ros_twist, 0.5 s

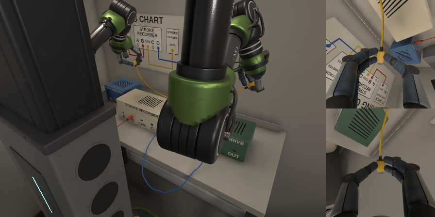R 416 -231 284, 59 4 -81, 51 75 41, 12, tips 0 -15 144, 12 15 146, -12 14 146. L 393 266 282, 58 2 -81, -59 70 -40, 12, tips 0 15 144, 12 -14 146, -12 -14 146. Base. Camera -239 -347 561, 69 50 -52, 58 -82 -2

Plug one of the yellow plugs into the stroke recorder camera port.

right_twist: {linear: {x: -0.002, y: 0.001, z: 0.005}, angular: {x: 0.01, y: -0.01, z: 0.00}}
right_gripper: {position: 0.000}
right_thumb: {thumb_x: 0.000, thumb_y: -0.002, thumb_z: 0.002}
right_index: {index_x: 0.000, index_y: -0.002, index_z: -0.001}
right_middle: {middle_x: 0.000, middle_y: -0.003, middle_z: -0.001}
left_twist: {linear: {x: -0.002, y: 0.001, z: 0.003}, angular: {x: 0.00, y: 0.00, z: 0.00}}
left_gripper: {position: 0.000}
left_thumb: {thumb_x: 0.000, thumb_y: 0.000, thumb_z: 0.000}
left_index: {index_x: 0.000, index_y: 0.000, index_z: 0.000}
left_middle: {middle_x: 0.000, middle_y: 0.000, middle_z: 0.000}
cmd_vel: {linear: {x: 0.000, y: 0.000}, angular: {z: 0.000}}
